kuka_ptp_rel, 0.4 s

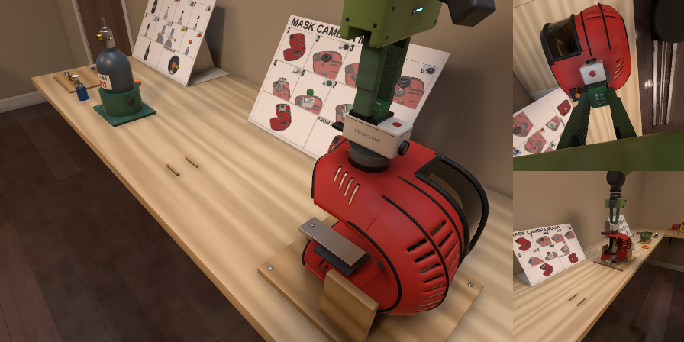R joints 15 31 106 0 43 100, 781 -195 282, 1 0 -100, -91 42 -1, 29. Torso joints 655. Camera 382 -217 462, 74 32 -59, 40 -92 1

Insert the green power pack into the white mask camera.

PTP_REL {A1 -0.01, A2 0.17, A3 -0.18, A4 -0.05, A5 0.19, A6 0.52}
GRIP(43.9)
